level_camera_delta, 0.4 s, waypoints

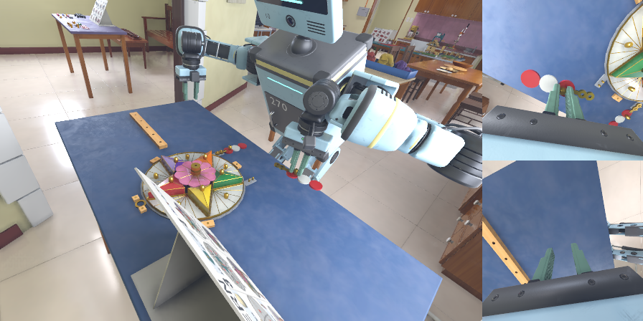R -160 386 953, 0 100 0, 85 0 53, 34. L 207 376 509, 0 100 0, -86 0 51, 13. Base. Camera 495, 8 58 81, 99 -14 0

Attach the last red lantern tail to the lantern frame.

R500500500500500500500 L460509553501428501487 B500500500
